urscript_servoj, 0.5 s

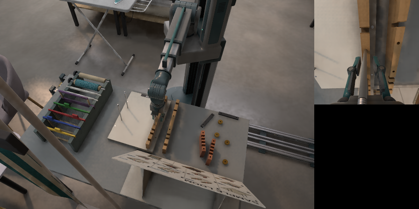R joints -61 85 76 76 0 -86 2, 344 532 68, 0 -1 -100, -86 52 0, 32. Torso joints 704. Base. Camera 491 1188 1109, -13 -58 -81, -97 22 -1
servoj([-1.0656, 1.4912, 0.076, 0.076, -0.0006, -1.4965, 0.0396])
rq_move(171)
set_torso([0.704])
set_base([0.000, 0.000, 0.0000])

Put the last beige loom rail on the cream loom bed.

servoj([-1.0657, 1.5108, 0.075, 0.075, -0.0008, -1.5158, 0.0399])
rq_move(166)
set_base([0.000, 0.000, -0.0001])
